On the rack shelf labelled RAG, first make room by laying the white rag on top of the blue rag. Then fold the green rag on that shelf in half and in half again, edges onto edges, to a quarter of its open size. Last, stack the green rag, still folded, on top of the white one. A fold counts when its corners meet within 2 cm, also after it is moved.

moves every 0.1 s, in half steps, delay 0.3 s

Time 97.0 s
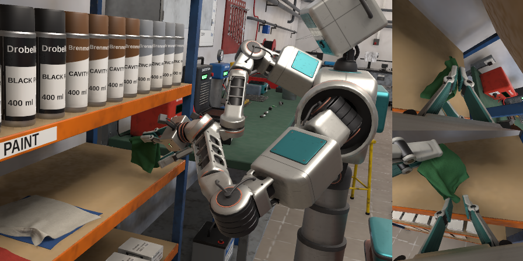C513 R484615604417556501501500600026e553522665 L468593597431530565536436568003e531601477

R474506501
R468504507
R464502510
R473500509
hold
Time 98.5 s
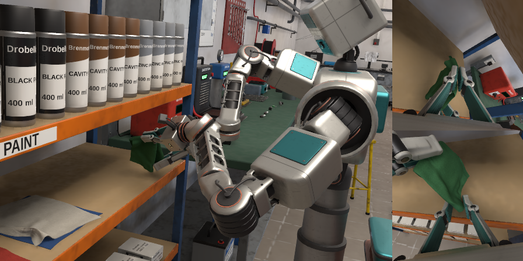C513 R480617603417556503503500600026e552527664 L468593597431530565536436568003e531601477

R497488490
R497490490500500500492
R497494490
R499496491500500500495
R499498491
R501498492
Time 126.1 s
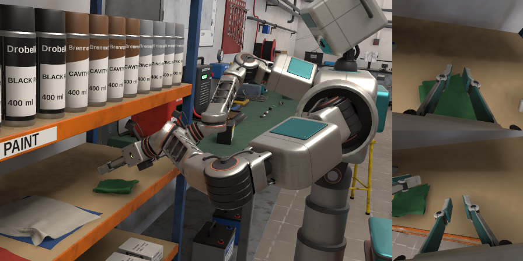C513 R469615604419559503503500600027e550535670 L441615572427555540548500588026e526581470

L489520519500546500500
L488518515500538500500
L490516509500528500500
L495516507500518500500
L499518504500510500497
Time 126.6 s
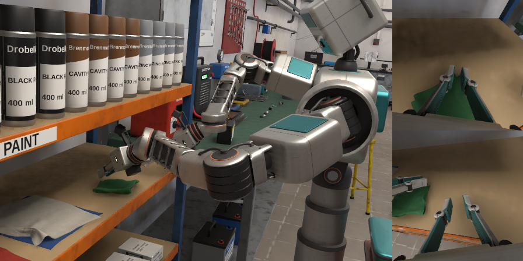C513 R469615604419559503503500600027e550535670 L439620576443556560572500569015e524576468

hold
L500508500
L500504500
hold
hold
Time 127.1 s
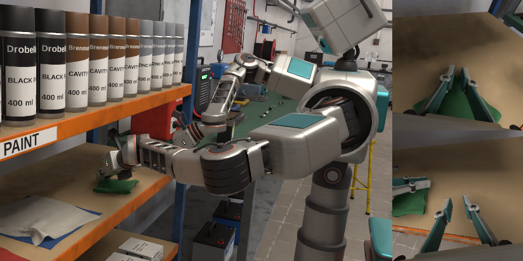C513 R469615604419559503503500600027e550535670 L437623577451556567581500559013e523574470

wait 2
L502504501500500500496
L503504503
L505504504
L505504504500500500495
L507506505
hold
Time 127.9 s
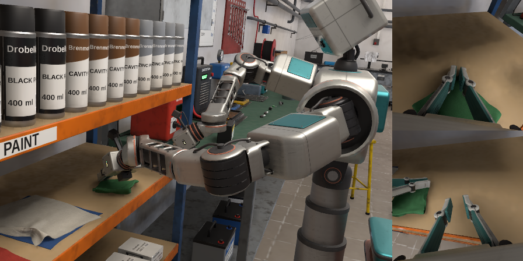C513 R469615604419559503503500600027e550535670 L438623578451556567581500559007e523574470

hold
hold
L502504501
hold
hold
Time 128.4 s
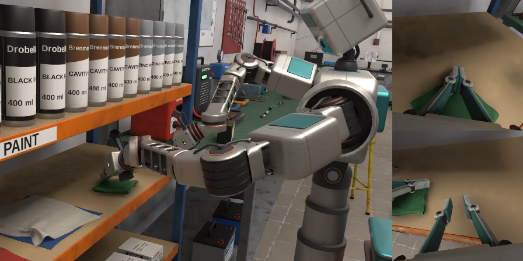C513 R469615604419559503503500600027e550535670 L438623578451556567581500559000e523575470

L502496501
L502488501
L501480498500496500500
L501476496500492500511
L503476491500482500500
L507476486500472500521
L508478477499462502500
L509478476501458503511
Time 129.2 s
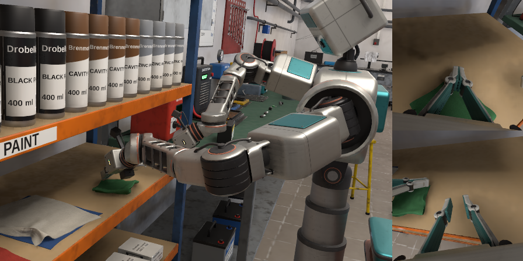C513 R469615604419559503503500600027e550535670 L439621578450556566579500561000e524574469

L507476475503456503500
L506478477503458503500
L504482482502470501500
L502490490502482501500
L502496494
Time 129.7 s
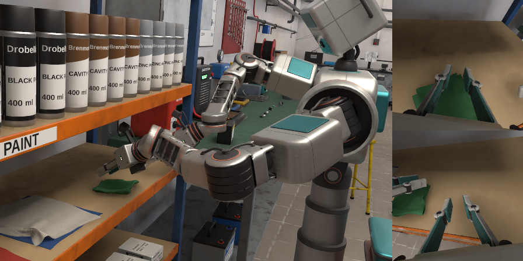C513 R469615604419559503503500600027e550535670 L441617574436556553564501577030e526577467

hold
hold
hold
L506496483498486499503
L513492464499472497504
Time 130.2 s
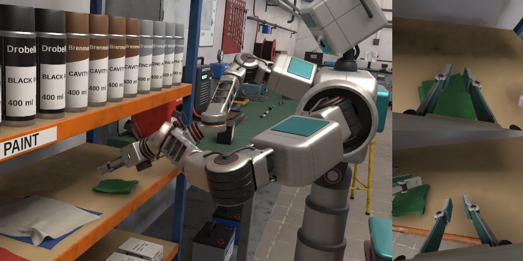C513 R469615604419559503503500600027e550535670 L441615572429555544553500585030e526579468

L520488450499460497500
L523488442499456497500
L525494443499454497500
L527500444499454497500
L529506444499454497500
